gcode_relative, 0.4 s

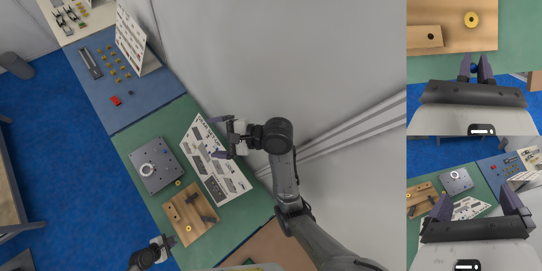R 391 -53 515, 22 85 -47, 85 6 52, 94. L 49 158 57, 18 -56 -81, -95 -31 1, 17. Base. Camera 216 -4 989, 36 -3 -93, -8 -100 0

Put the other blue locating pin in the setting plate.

T2 G91 G1 X71.2 Y0.7 Z42.5 A0.0 B-0.4 C3.6 S0.0
